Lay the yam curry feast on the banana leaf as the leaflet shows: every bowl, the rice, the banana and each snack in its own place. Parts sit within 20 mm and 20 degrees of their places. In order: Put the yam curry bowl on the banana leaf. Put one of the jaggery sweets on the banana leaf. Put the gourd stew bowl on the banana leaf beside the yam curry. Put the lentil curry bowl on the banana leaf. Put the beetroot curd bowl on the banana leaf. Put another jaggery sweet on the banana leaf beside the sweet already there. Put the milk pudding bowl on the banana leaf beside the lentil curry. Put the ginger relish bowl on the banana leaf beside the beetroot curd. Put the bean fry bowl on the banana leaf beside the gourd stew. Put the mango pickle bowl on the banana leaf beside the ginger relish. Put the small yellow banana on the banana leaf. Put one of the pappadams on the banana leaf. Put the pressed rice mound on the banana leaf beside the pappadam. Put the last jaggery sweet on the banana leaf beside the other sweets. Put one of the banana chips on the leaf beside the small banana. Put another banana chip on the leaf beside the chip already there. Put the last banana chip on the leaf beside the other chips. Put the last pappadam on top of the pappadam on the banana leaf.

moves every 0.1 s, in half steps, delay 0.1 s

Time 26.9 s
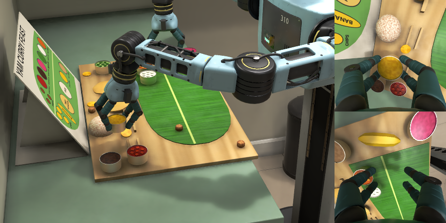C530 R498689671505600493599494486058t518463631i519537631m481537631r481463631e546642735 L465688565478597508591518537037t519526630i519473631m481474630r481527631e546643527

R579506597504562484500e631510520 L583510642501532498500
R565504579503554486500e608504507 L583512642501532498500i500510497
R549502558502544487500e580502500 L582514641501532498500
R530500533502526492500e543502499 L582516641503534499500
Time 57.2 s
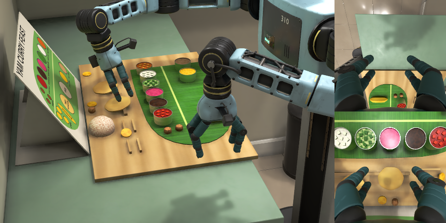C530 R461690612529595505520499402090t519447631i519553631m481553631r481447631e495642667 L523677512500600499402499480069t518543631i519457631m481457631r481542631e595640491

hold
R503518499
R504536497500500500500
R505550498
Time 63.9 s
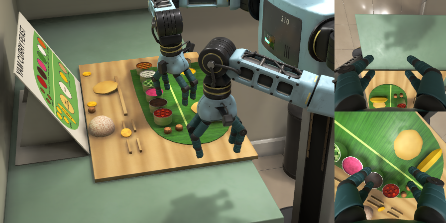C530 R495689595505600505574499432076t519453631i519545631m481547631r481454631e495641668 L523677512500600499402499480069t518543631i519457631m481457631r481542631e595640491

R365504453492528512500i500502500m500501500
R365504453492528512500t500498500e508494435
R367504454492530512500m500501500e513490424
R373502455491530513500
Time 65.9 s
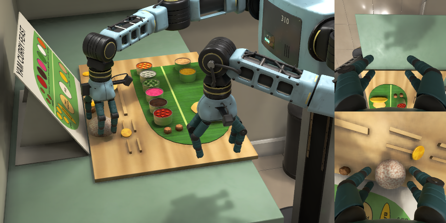C530 R449701578493600496544500410077t519453631i519547631m481547631r481453631e502645639 L523677512500600500402500480069t518543631i519457631m481457631r481542631e595640491

Rt500511500i500489500m500488500
Rt500511500i500489500m500488500r500511500
Rt500501500i500498500m500498500r500501500
R503490504t500503499i500493499m500493499r500506499
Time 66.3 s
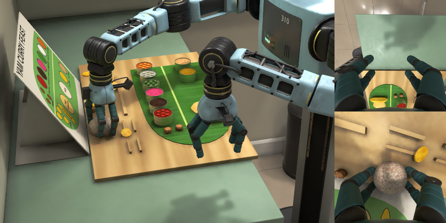C530 R449702578493600496544500410061t519462631i519539631m481539631r481462631e502645639 L523677512500600500402499480069t518543631i519457631m481457631r481542631e595640491

R504476504t500507499i500488499m500487499r500512499
R518454513t500508499i500486498m500485498r500514498
R536442527500502500500m500487499r500512499e474472561 Le497502501
R568448552500512500500i500488499e464478605
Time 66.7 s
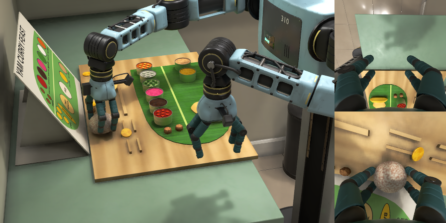C530 R451696579492600496544500410059t519462631i519538631m481537631r481463631e500643644 L523677512500600500402500480069t518543631i519457631m481457631r481542631e595640491

R598466573501524498500e468488627
R617482587499538497500e477496636
R625490591499548497500e489500622
R625494591500554496500e498502606
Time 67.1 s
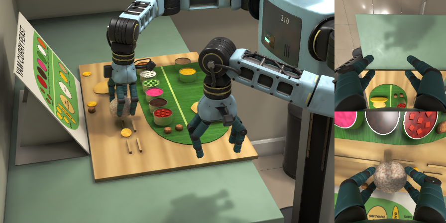C530 R469692592491600497527500404059t519462631i519537631m481537631r481463631e495641667 L523677512500600500402500480069t518543631i519457631m481457631r481542631e595640491

R625498589500556496500e506504597
R625500589500556496500e511500586
R624500588502556496500
R624500588502558496500
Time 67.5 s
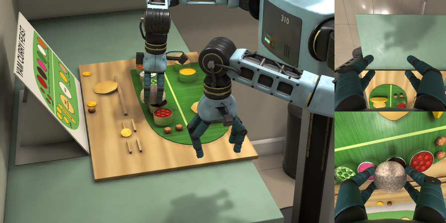C530 R490692607490600499494498400059t519462631i519537631m481537631r481463631e497641684 L523677512500600500402500480069t518543631i519457631m481457631r481542631e595640491

R622504587502558496500
R614516581502558496500
R602530573502556496500
R581534558502550496500
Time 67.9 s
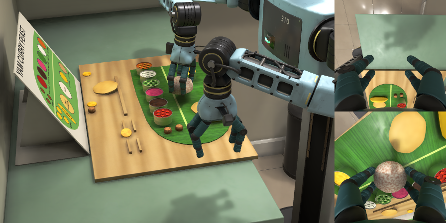C530 R507693619491600502465499406059t519462631i519537631m481537631r481463631e500642693 L523677512500600500402500480069t518543631i519457631m481457631r481542631e595640491

R557528542502540496500
R535518524502526496500
hold
hold
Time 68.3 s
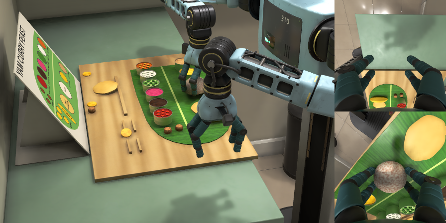C530 R517698626493600504444500417059t519462631i519537631m481536631r481463631e502645698 L523677512500600500402500480069t518543631i519457631m481457631r481542631e595640491

hold
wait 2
R502506501
R500514500
R500516500
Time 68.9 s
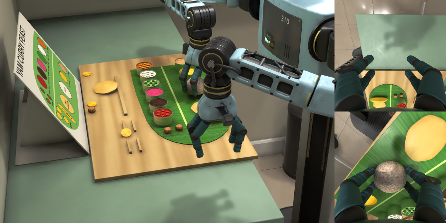C530 R517699626494600505444500417059t519462631i519537631m481536631r481463631e502645697 L523677512500600499402500480069t518543631i519457631m481457631r481542631e595640491

R499514502t500506500i500492499m500491499r500509499
R501508503t500502500i500497500m500497500r500503500
Rt500499500i500501500m500501500r500499500
R501490503t500497500i500503500m500503500r500497500e500488500
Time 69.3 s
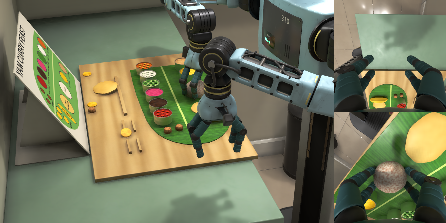C530 R517701626493600505444500417060t519462631i519538631m481537631r481462631e502646697 L523677512500600500402499480069t518543631i519457631m481457631r481542631e595640491

R499470502t500495500i500505500m500505500r500495500
R494438499t500493500i500506500m500507500r500493500
R485420495t499506500i500494500m500494500r500506500
R446434482498500499500t499512500i500489500m500488500r500512500
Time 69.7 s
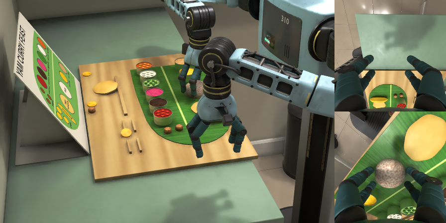C530 R516695626493600504444500417070t519456631i519543631m481542631r481457631e501642697 L523677512500600499402500480069t518543631i519457631m481457631r481542631e595640491

R408462470m500488500r500511500
R377488459499500497500t500512500i500488500m500488500r500512500
R368500456499500497500t500503499i500495499m500495499r500505499e486500466
R366504456496500498500t500506499i500490498m500490498r500510498e485500459
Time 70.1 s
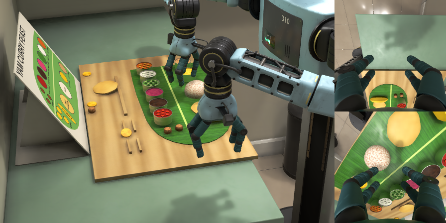C530 R501688620495600504444501417043t518471631i519530631m481529631r481470631e500641693 L523677512500600499402499480069t518543631i519457631m481457631r481542631e595640491

R366504456t500501500i500498500m500498500r500502500e484498447
R366506456496500500500t500505500i500494499m500494499r500506499e484502443
R366506456t500501501i500500501m500501501r500500501
R366504456497500501500t500503500i500496500m500496500r500504500
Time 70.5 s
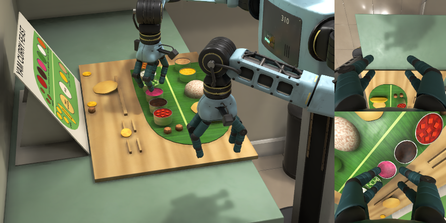C530 R477689612498600502444501417034t518475631i519525630m481524630r481475630e497641684 L523677512500600499402499480069t518543631i519457631m481457631r481542631e595640491

R368506456497500501500t500499501i500501501m500502501r500499501
R372504456496500500500t500499500
R381504461t500499500
R406504469497500501500
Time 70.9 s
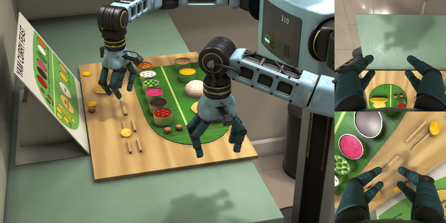C530 R457690605500600501444501417033t518475631i519524631m481524631r481476631e495641671 L523677512500600499402499480069t518543631i519457631m481457631r481542631e595640491

R430504479i500501500r500499500
R462504488
R482506496
R497504501498498504500
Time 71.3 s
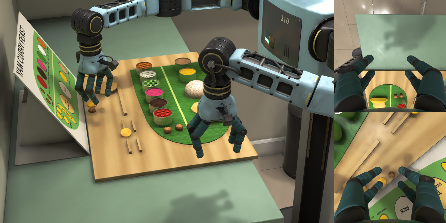C530 R443690600501600500444501417034t518475631i519525631m481525631r481475631e497641654 L523677512500600499402500480069t518543631i519457631m481457631r481542631e595640491

hold
hold
hold
hold
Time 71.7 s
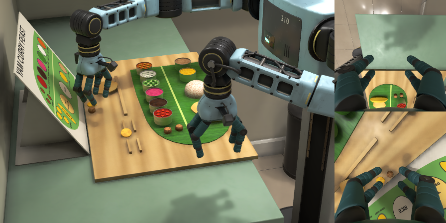C530 R443691600500600500445500417034t518475631i519525631m481525631r481475631e497641655 L523677512500600500402500480069t518543631i519457631m481457631r481542631e595640491

R504520502
R505540503
R504554504
R504554504
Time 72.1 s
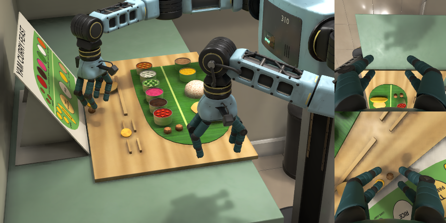C530 R443696600500600500445500417034t518475631i519525631m481525631r481475631e497643656 L523677512500600500402500480069t518543631i519457631m481457631r481542631e595640491

R503542504
R504530502t500506500i500494500m500493500r500507500
R504516502t500512500i500487500m500487500r500513500e502502496
R503508504t500512500m500487500
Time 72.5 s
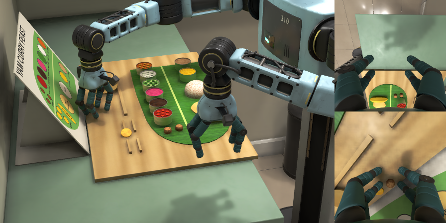C530 R443702600500600500445500417025t518480631i519521631m481520631r481479631e497646656 L523677512500600500402500480069t518543631i519457631m481457631r481542631e595640491

Rt500502499i500497499m500496499r500504499
R501504503t500503498i500494497m500492497r500508497
R501494503t500504497i500491495m500487494r500513494
R504480502t500507498i500489496m500486495r500514495
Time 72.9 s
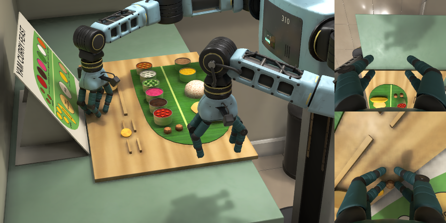C530 R443703600500600500445500417010t518486629i519512629m481516631r481483631e497646656 L523677512500600500402500480069t518543631i519457631m481457631r481542631e595640491

R520460492m500487495
R542448478500502500500t500502499i500497499
R578452456500504500500
R609468438500508500500
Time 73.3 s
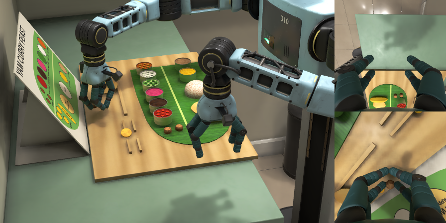C530 R449695597499600500444500417000t518491628i519506627m481516631r481483631e496643658 L523677512500600500402500480069t518543631i519457631m481457631r481542631e595640491

R629480426500512500500e499494493
R635484422499514497500e505494480
R638488421499516497500e506494465
R638492421499516497500e510498453
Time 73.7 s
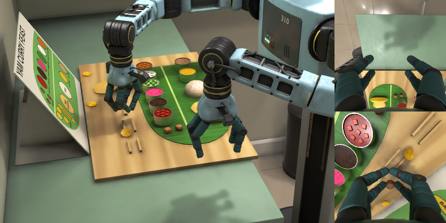C530 R471692583499600500438499422000t518490628i519506627m481516631r481483631e497642656 L523677512500600500402500480069t518543631i519457631m481457631r481542631e595640491

R638496419499516497500e514502445
R636500420499516497500e520502434
R626510426499516497500
R610520436498516499500
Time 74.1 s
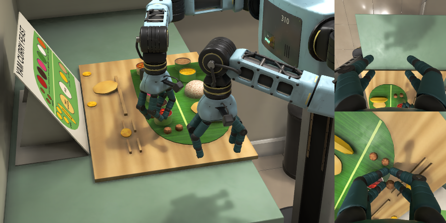C530 R494692569500600500431500428000t518490628i519506627m481516631r481483631e499642646 L523677512500600500402500480069t518543631i519457631m481457631r481542631e595640491

R586526453498516499500
R561524468498512499500
R535516484
hold
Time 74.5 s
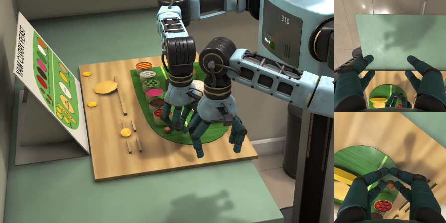C530 R506697562500600500425500434000t518490628i519506627m481516631r481483631e502644639 L523677512500600500402500480069t518543631i519457631m481457631r481542631e595640491

R504502500500502500500
hold
hold
hold
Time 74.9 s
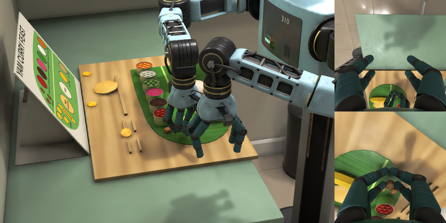C530 R506697562500600500425500434000t518490628i519506627m481516631r481483631e503644639 L523677512500600500402500480069t518543631i519457631m481457631r481542631e595640491

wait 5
R501512503
R501522503
R501526503
R501518503
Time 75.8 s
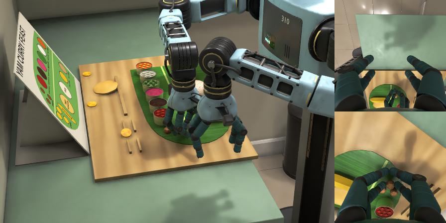C530 R506700562500600500425500434000t518490628i519506627m481516631r481483631e503646639 L523677512500600500402500480069t518543631i519457631m481457631r481542631e595640491

R501512503t500497501i500504501m500492497r500508497
R501504503t500491502i500512503m500501499r500500499
R501488503t500487503i500517504m500507500r500494500
R500466504t500489502i500515503m500507500r500493500
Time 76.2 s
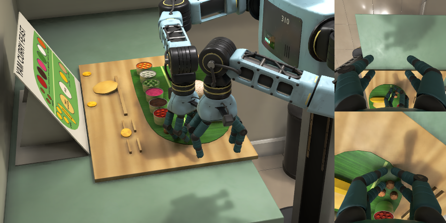C530 R506701562500600500425500434015t518483630i519514629m481518631r481482631e503646639 L523677512500600500402500480069t518543631i519457631m481457631r481542631e595640491

R497436505m500507501r500493501
R488418512500498500500m500503501r500497501e497458505 Le497498501
R456430534503490504500m500501500r500499500
R422456557506480505500
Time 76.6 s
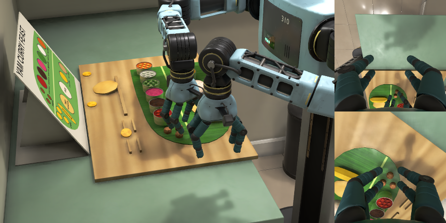C530 R503690563499600500426500433030t518477631i519523631m481524632r481476631e502641640 L523677512500600500402499480069t518543631i519457631m481457631r481542631e595640491

R398484574510468512500
R388496581513458515500
R386502582515454519500
R386502582514452521500e486486555
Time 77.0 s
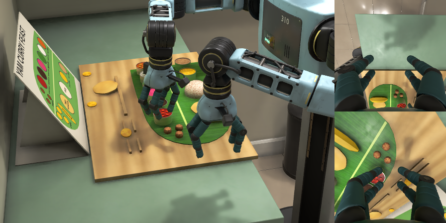C530 R485688576491599505442499418030t518477631i519524631m481524631r481476631e498639650 L523677512500600500402500480069t518543631i519457631m481457631r481542631e595640491

R386502582513452520500e488486561
R387502583512452521500
R387504583509452522500
R387504583508452524500
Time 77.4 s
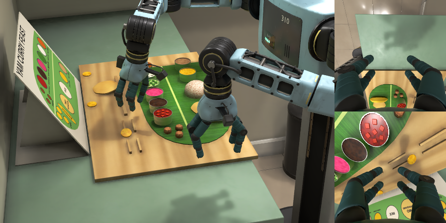C530 R465688590478597507468500405030t518477631i519524631m481524631r481476631e496637661 L523677512500600500402499480069t518543631i519457631m481457631r481542631e595640491

R387502584505452525500
R387502583504452524500
R393502581502452523500
R400504575502452523500e505504567
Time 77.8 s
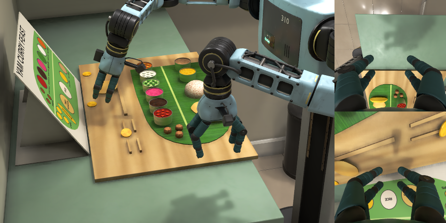C530 R445689604464593501496499400031t518477631i519524631m481524631r481476631e496638674 L523677512500600500402499480069t518543631i519457631m481457631r481542631e595640491

R418504562500458522500
R441502547497466519500
R467500526498478513500
R487500513
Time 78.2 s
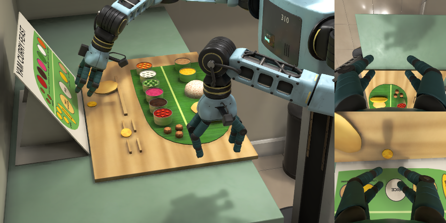C530 R432689612455589491518500402031t518477631i519524631m481524631r481476631e497639683 L523677512500600499402500480069t518543631i519457631m481457631r481542631e595640491

hold
hold
hold
hold
hold
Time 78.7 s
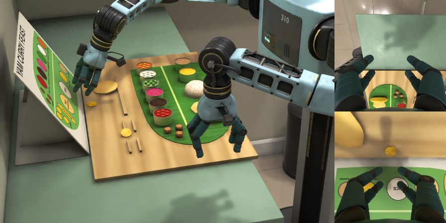C530 R432689613454588491519500402031t518477631i519524631m481524631r481476631e497639684 L523677512500600499402500480069t518543631i519457631m481457631r481542631e595640491

R503498499
hold
R503498499
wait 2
Rt500498501i500502501m500502501r500498501
Rt500487503i500512503m500512503r500488503
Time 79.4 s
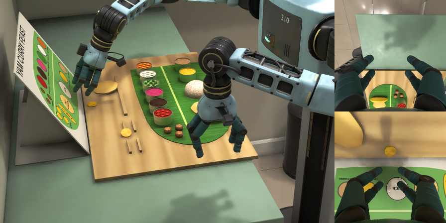C530 R432689612454588491519500402031t518476631i519524631m481524631r481476631e497639684 L523677512500600499402500480069t518543631i519457631m481457631r481542631e595640491

Rt500475503i500527503m500527503r500473503
Rt500467501i500537500m500537500r500463500
Rt500470498i500533498m500533498r500467498
Rt500480497
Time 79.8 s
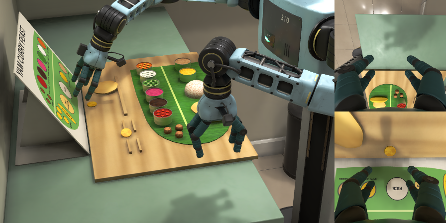C530 R432689612454588491519500402096t518444633i519556633m481556634r481444634e497639684 L523677512500600499402500480069t518543631i519457631m481457631r481542631e595640491

Rm500510497
hold
Rr500499499
R502500501t500512500i500489500m500489500r500512500
R502502501m500488500
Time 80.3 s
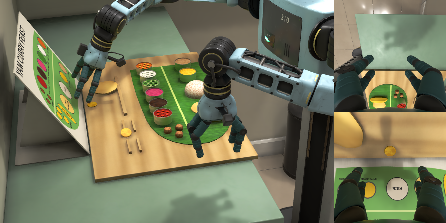C530 R432689612454588491519500402111t518434631i519566632m481566631r481434632e497639684 L523677512500600499402500480069t518543631i519457631m481457631r481542631e595640491

R502504501t500511499i500490499m500489499r500510499
R502506501t500510499i500491499m500490499r500509499
R504506502t500511498i500490499m500489500r500510499
R504510502t500512492i500489498m500488494r500511497
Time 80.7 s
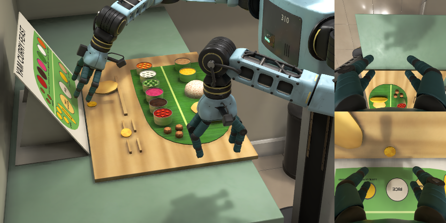C530 R432690612454588491519500402086t518450631i519552631m481552631r481448631e497639684 L523677512500600499402500480069t518543631i519457631m481457631r481542631e595640491

R503512504t500515486i500489492m500487489r500511491
R501516503t500516484i500486486m500483483r500515485
R501524503t500513487i500484483m500486485r500515484
R504538502t500508491i500487486m500489488r500513486
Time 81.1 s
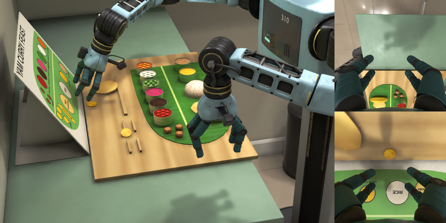C530 R432692613454588491519500402052t519469616i519537623m481534619r481463622e497640684 L523677512500600499402500480069t518543631i519457631m481457631r481542631e595640491

R504550502t500502496i500491489m500496494r500509490
R504554502t500502498i500497496m500497497r500503496
R504548502t500501499i500498497m500498498r500502497
R502536501t500502499i500498500m500498499r500501500
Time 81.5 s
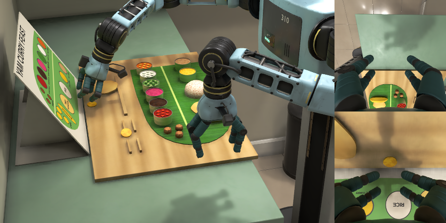C530 R432701613454588491519500402036t518474610i519527611m481527611r481474611e497644683 L523677512500600499402500480069t518543631i519457631m481457631r481542631e595640491

R502522501t500502499i500497499m500496499r500503499
R501512503t500509500i500491499m500491499r500509499
Rt500510500i500490499m500490499r500510499
Rt500505500i500494499m500494499r500506499
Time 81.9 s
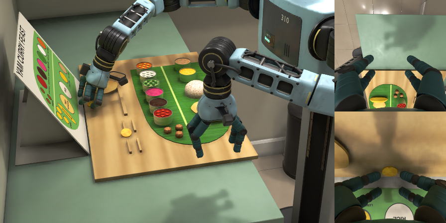C530 R432705612454588491520500402025t518480609i519522610m481521610r481479610e497645683 L523677512500600499402500480069t518543631i519457631m481457631r481542631e595640491

Rt500504499i500494499m500494499r500506499
Rt500502499i500498499m500498499r500502499
R502496501t500503498i500496498m500497498r500503498
R502484501
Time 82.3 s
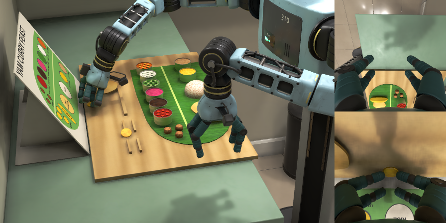C530 R432705613454588491519500402018t518484609i519518610m481515609r481485609e497645683 L523677512500600499402500480069t518543631i519457631m481457631r481542631e595640491

R512468495t500503499r500501499
R529452486e497476501
R563450467500496500500e500472500
R600462447500488500500
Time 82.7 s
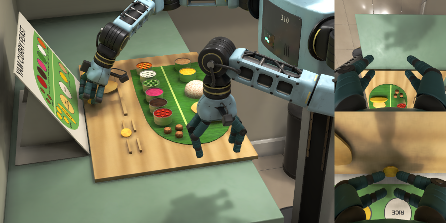C530 R435700611453588491519500402018t518484610i519518610m481514607r481486607e497642684 L523677512500600499402500480069t518543631i519457631m481457631r481542631e595640491

R628474432500476500500
R642482425500466500500
R646486423499460497500
R646492423501458498500e495492466
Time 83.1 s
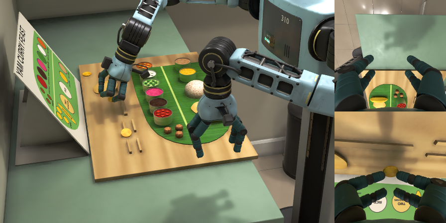C530 R456695599455588484533500406018t519484610i519518610m481514607r481486607e497640683 L523677512500600500402500480069t518543631i519457631m481457631r481542631e595640491

R647496421501458498500t500503498e494490459
R647498421501458498500
R648498422499456497500
R648498422499456497500
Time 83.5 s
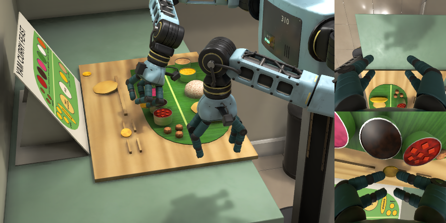C530 R481694585460588474555501416018t519484610i519518610m481514607r481486607e496639674 L523677512500600500402500480069t518543631i519457631m481457631r481542631e595641492

R641500427499456497500
R627502434500456500500
R605504445498460499500
R579510459498464499500
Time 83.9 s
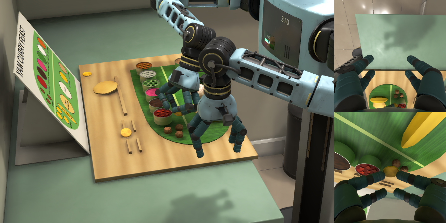C530 R504694573468588465574501433018t519484609i519518610m481514607r481486607e496640662 L523677512500600500402500480069t518543631i519457631m481457631r481542631e595640491

R551510474499474497500
R525508490
R510502498
hold
